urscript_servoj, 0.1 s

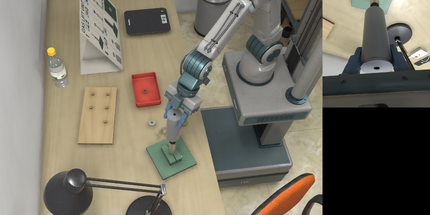R joints -23 12 18 103 -6 42 4, 480 334 287, 31 26 -91, -64 77 0, 49. Torso joints 456. Camera 625 968 1341, -9 -54 -83, -99 13 2
servoj([-0.3943, 0.2057, 0.3170, 1.8002, -0.0998, 0.7280, 0.0615])
rq_move(142)
set_torso([0.456])

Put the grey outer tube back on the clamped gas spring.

servoj([-0.4025, 0.2347, 0.3107, 1.8463, -0.1182, 0.6624, 0.0777])
rq_move(166)
